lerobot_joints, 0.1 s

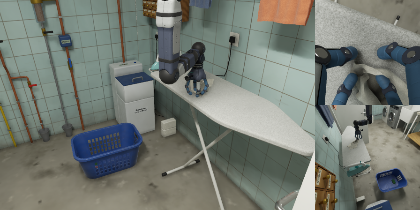R joints -14 -8 118 0 -109 -40, 246 60 902, 2 0 -100, 59 81 1, 44, tips 0 -30 147, 30 0 147, 0 30 147, -34 0 147. Torso joints 667. Base. Camera -662 -754 1466, 54 70 -47, 79 -62 -2
{"j1.pos": -13.7, "j2.pos": -8.1, "j3.pos": 118.3, "j4.pos": -0.3, "j5.pos": -109.0, "j6.pos": -39.6, "grip.pos": 29, "thumb_x.pos": 0.0, "thumb_y.pos": -30.3, "thumb_z.pos": 146.8, "index_x.pos": 29.9, "index_y.pos": -0.3, "index_z.pos": 146.9, "middle_x.pos": -0.1, "middle_y.pos": 29.7, "middle_z.pos": 146.9, "ring_x.pos": -33.6, "ring_y.pos": 0.0, "ring_z.pos": 147.2, "t1.pos": 666.5, "forward.pos": 0.0, "left.pos": 0.0, "turn_left.pos": 0.0}

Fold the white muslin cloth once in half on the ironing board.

{"j1.pos": -14.0, "j2.pos": -10.1, "j3.pos": 125.2, "j4.pos": -0.9, "j5.pos": -109.3, "j6.pos": -38.8, "grip.pos": 42, "thumb_x.pos": 0.0, "thumb_y.pos": -40.3, "thumb_z.pos": 146.8, "index_x.pos": 40.9, "index_y.pos": -0.3, "index_z.pos": 146.9, "middle_x.pos": -0.1, "middle_y.pos": 40.7, "middle_z.pos": 146.9, "ring_x.pos": -41.6, "ring_y.pos": 0.0, "ring_z.pos": 147.2, "t1.pos": 666.6, "forward.pos": -0.1, "left.pos": 0.2, "turn_left.pos": 0.0}
